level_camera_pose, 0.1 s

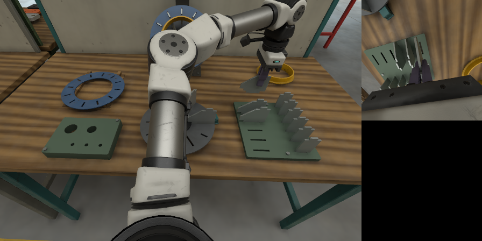R 279 369 528, 0 100 0, 7 0 100, 5. Base. Camera 502, 0 73 68, 100 0 0
R570592382500600500507500600005 B500500500

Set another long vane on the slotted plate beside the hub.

R566586380500600500520500598000
